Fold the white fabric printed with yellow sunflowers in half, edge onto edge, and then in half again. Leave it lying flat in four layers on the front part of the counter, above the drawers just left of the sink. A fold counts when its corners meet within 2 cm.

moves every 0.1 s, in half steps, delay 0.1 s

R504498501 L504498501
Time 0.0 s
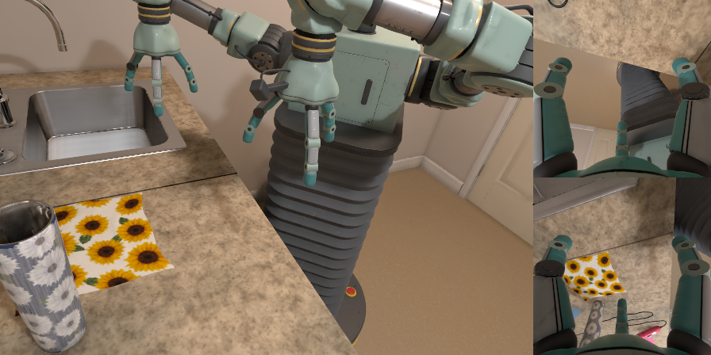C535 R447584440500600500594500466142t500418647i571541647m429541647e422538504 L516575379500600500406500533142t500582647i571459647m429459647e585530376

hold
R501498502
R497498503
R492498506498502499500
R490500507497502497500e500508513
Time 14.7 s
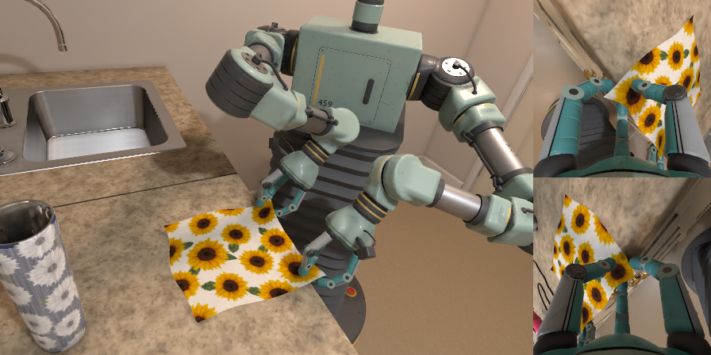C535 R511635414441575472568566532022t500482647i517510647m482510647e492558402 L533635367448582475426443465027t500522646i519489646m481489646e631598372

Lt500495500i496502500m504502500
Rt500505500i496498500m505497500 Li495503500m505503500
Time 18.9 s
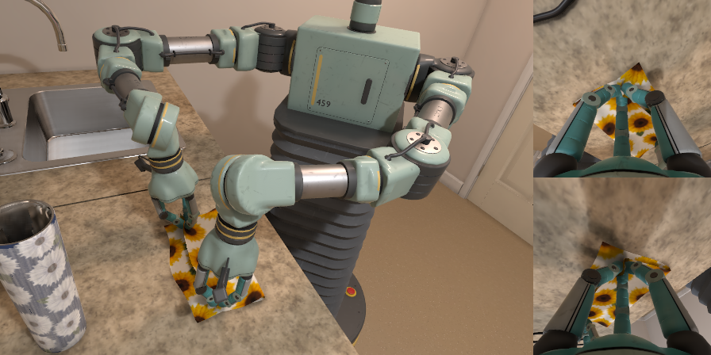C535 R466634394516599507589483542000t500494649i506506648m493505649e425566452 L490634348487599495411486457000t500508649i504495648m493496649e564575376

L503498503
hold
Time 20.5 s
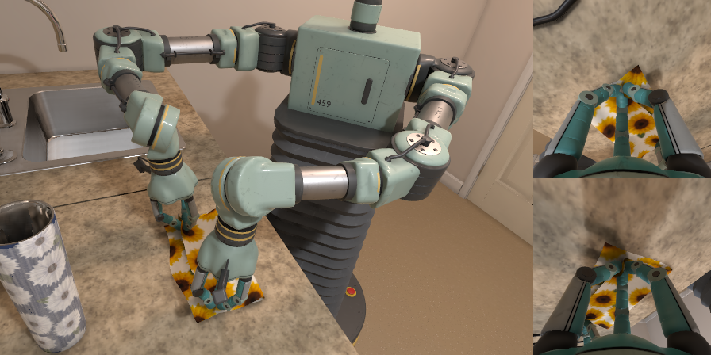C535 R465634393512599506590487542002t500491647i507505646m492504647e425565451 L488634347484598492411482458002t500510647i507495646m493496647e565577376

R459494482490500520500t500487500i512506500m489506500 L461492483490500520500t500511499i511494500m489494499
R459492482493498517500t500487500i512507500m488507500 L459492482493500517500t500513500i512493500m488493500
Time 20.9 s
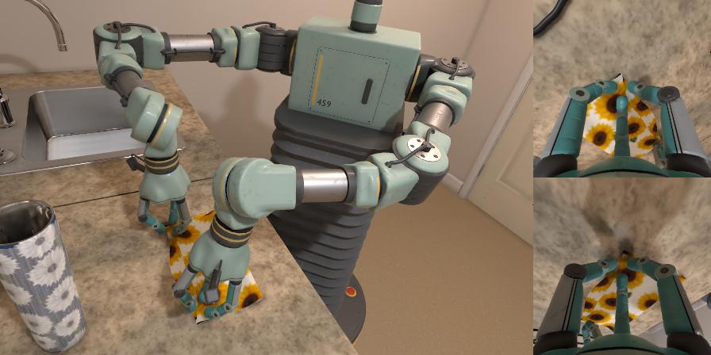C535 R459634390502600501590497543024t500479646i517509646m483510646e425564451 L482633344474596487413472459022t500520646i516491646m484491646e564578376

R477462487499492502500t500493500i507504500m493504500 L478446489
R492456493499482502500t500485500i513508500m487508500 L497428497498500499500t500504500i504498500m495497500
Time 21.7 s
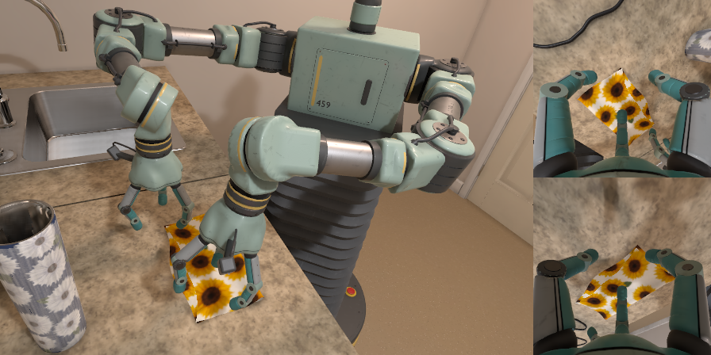C535 R459623385500600500574500568075t500454646i539523646m461523646e428556447 L493615344475596487413472459098t500558647i549472647m451472647e578568369

R560496472500454500500 L645480523504500495500i518489500m482490500
R560498472500454500500 L645482523504500493500i510494499
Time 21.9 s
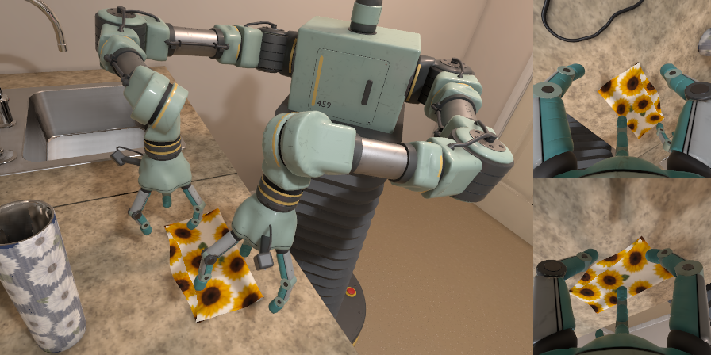C535 R463622383500600500567500574075t500454646i539523646m460523646e430556445 L501614345476596488413473459124t500571647i561465647m439465647e584568367

R560498472500454500500 L645482523504500493500t500504500
R561500470498452499500 L646482522504500493500e629498492
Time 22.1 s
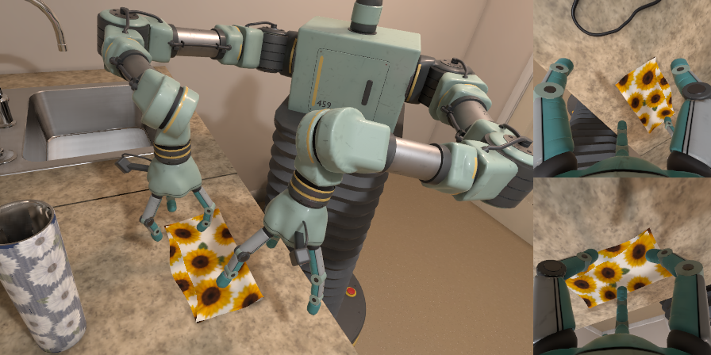C535 R467622381500600500557500582076t500454646i539523646m460523646e432555441 L513613346477597488413474459142t500581647i570459647m430460647e595567365

R561502470498452499500 L648482522504500493500t500501500
R560506472498452499500 L646482522
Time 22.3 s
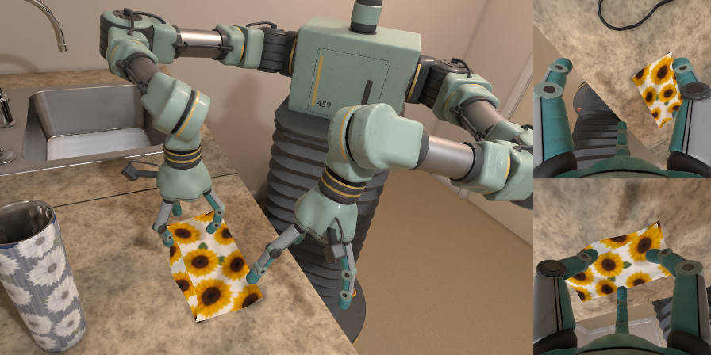C535 R472622378500600500546500589076t500454646i539523646m460523646e435555437 L524612348479597489412476458142t500582647i570459647m429459647e605567364

R553518476500452500500 L646482522504500495500
R543528481500454500500 L644482521504500495500
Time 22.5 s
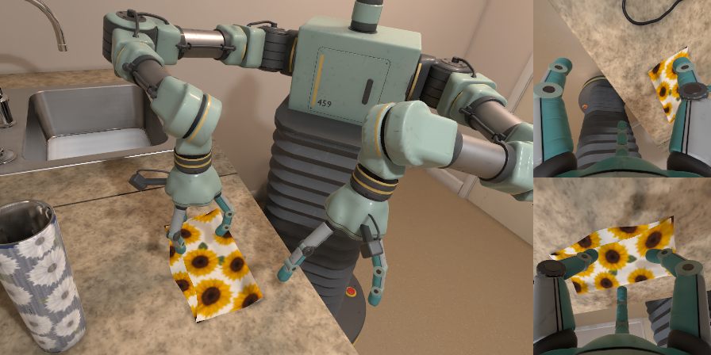C535 R476623375500600500534500594076t500454646i539523646m460523646e437554434 L535610350480597490412478458142t500582647i570459646m429459647e616566364

R526532489500462500500 L644480521504500493500
R514528496500472500500 L638480521
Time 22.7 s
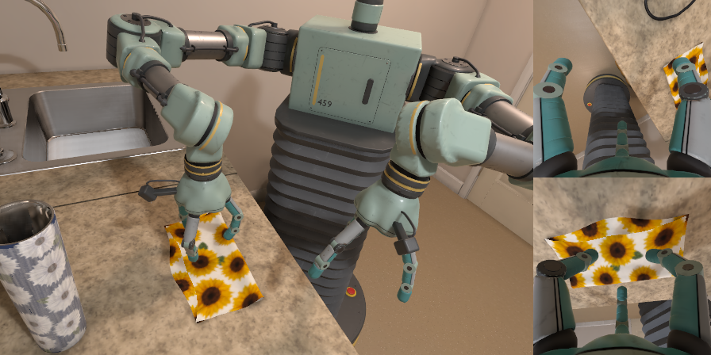C535 R480625374500600500521500598076t500454646i539523646m460523646e440555431 L547609351481598490412479458142t500582647i571459646m429459647e626566366

R504518501500484500500 L615484519504500495500
R501508502 L585488514
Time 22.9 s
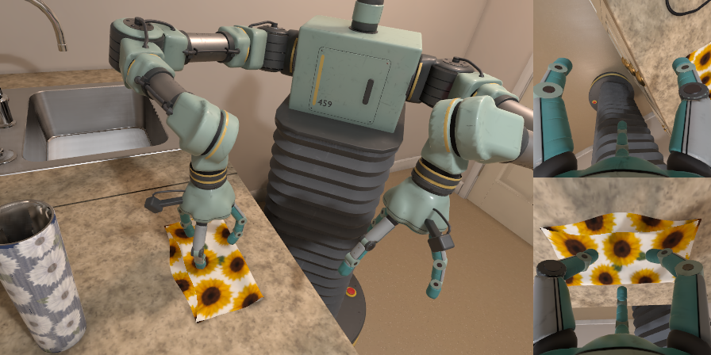C535 R482628373500600500510500599076t500454646i539523646m460523646e441557429 L561607353483598491411481458142t500582647i571459646m429459647e641564370

L549492510
hold
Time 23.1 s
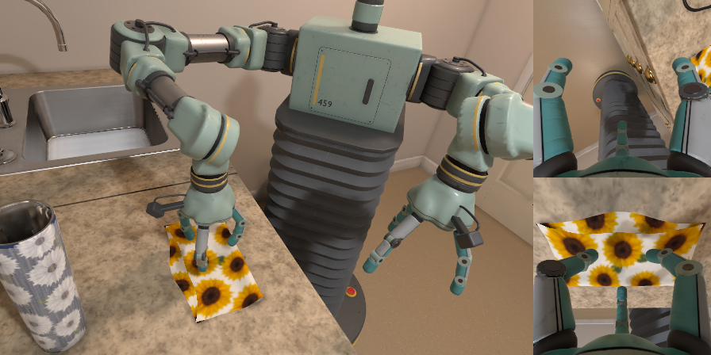C535 R482629373500600500508500600076t500454646i539523646m460523646e441557429 L566607354483598492411481458142t500582647i571459646m429459647e644564371

L505496504501500498500
hold
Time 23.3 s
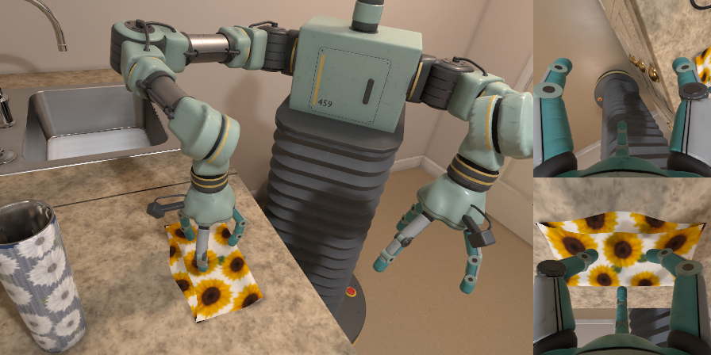C535 R482629373500600500508500600076t500454646i539523646m460523646e441557429 L569606354483598492411482458142t500582647i571459646m429459647e646564372

hold
hold
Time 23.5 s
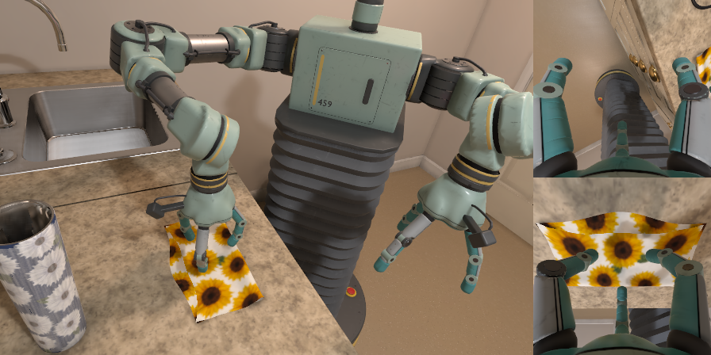C535 R482629373500600500508500600076t500454646i539523646m460523646e441557429 L569606354484598492411482458142t500582647i571459646m429459647e646563372

hold
hold
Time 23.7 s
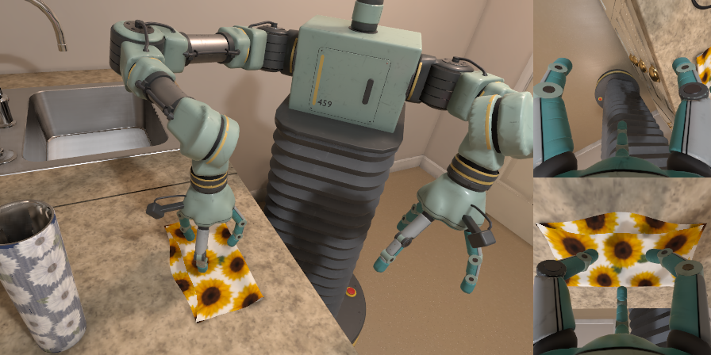C535 R482629373500600500508500600076t500454646i539523646m460523646e441557429 L569606354484598492411482458142t500582647i571459646m429459647e646563372

R497498503 L497498503
hold
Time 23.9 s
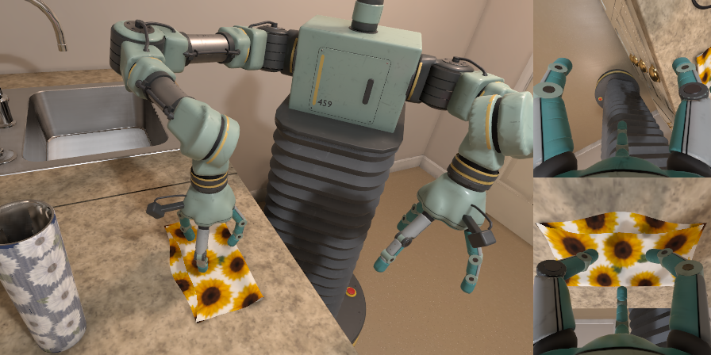C535 R482629373500600500508500600076t500454646i539523646m460523646e441557429 L569606354484598492411482457142t500582647i571459646m429459647e646563372

hold
hold
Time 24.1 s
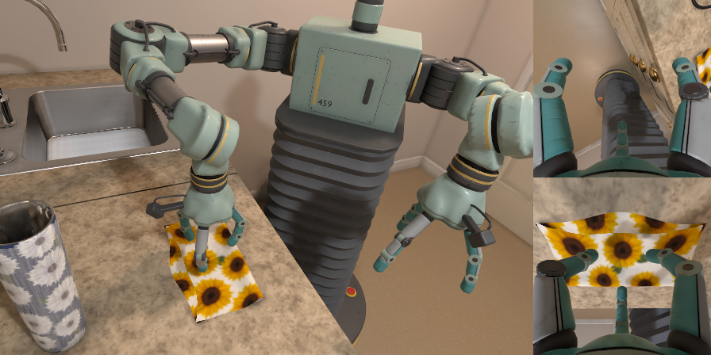C535 R482629373500600500508500600076t500454646i539523646m460523646e441557429 L569606354484598492411482458142t500582647i571459646m429459647e646563372

hold
R499500504
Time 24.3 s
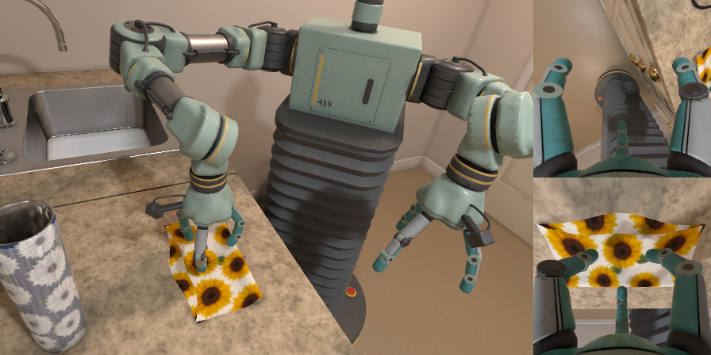C535 R482629373500600500508500600076t500454646i539523646m460523646e441557429 L569606354484598492411482457142t500582647i571459646m429459647e646563372

R493516504
R488532505499498498500
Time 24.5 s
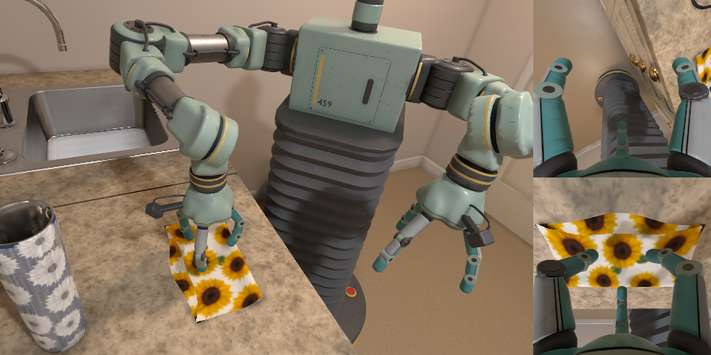C535 R482629373500600500508500600076t500454646i539523646m460523646e441557429 L569606354484598492411482457142t500582647i571459646m429459647e646563372

R486542504
R491540504
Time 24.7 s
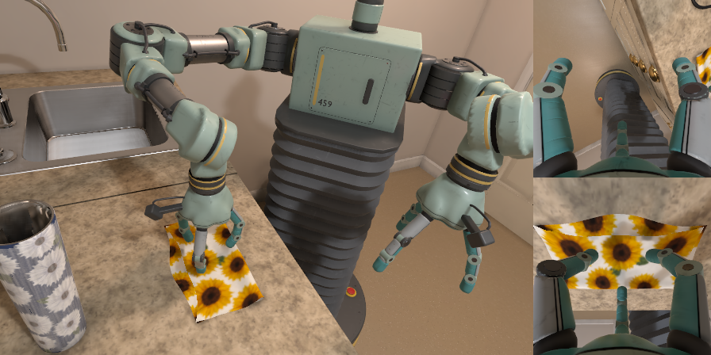C535 R481631373500600500508500600076t500454646i539523646m460523646e441558429 L569606354484598492411482458142t500582647i571459646m429459647e646563372

R497530503
R501522502500502500500
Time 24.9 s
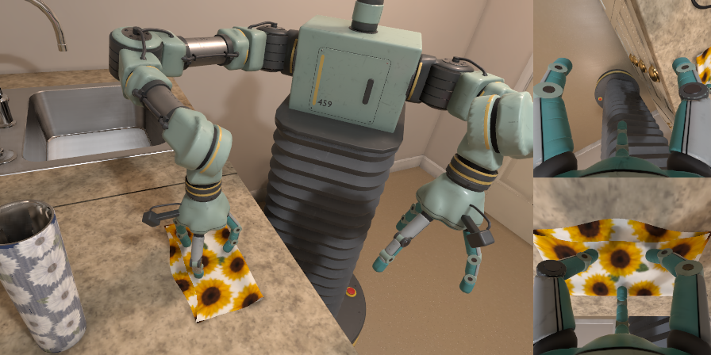C535 R480635373501600500508500600076t500454646i540523646m460523646e440562430 L569606354484598492411482458142t500582647i571459646m429459647e646563372

R504516507500510500500
R505512512500522500500i500500501
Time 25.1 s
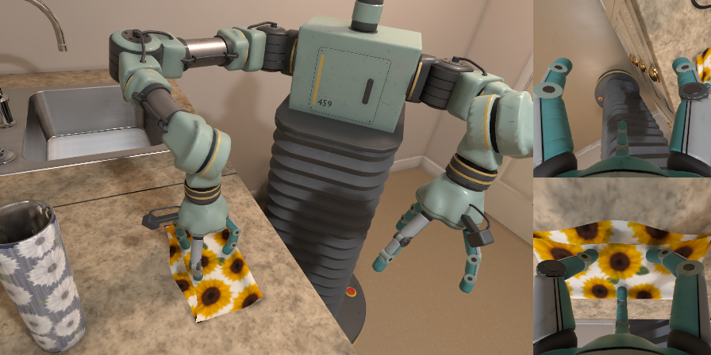C535 R480636373500600500508500600076t500454646i540523646m460523646e440562430 L569606354484598492411482458142t500582647i571459646m429459647e646563372

R506508521500534500500
R509506526500544500500
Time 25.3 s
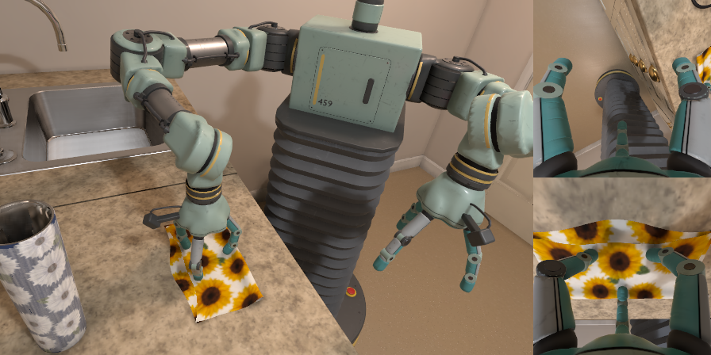C535 R480636373500600500511500599076t500454646i541522646m462523646e440562430 L569606354484598492411482458142t500582647i571459646m429459647e646563372

R512506531500550500500m498500501
R513506533500552500500i499503501m497501501
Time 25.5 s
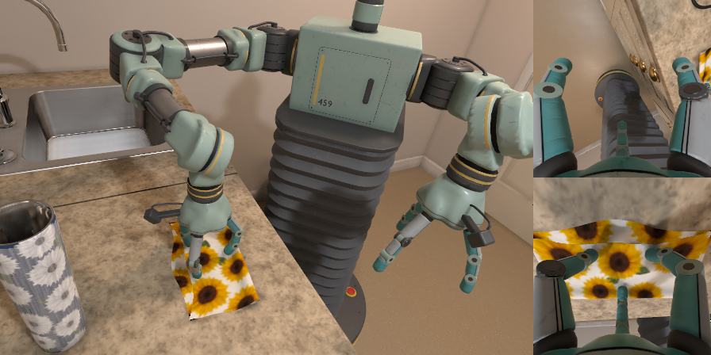C535 R481636375500600500522500598074t500454646i540521646m462522646e439562430 L569606354484598492411482458142t500582647i571459646m429459647e646563372

R515506534500554500500t500501501i500504502
R513504533500554500500m497502502
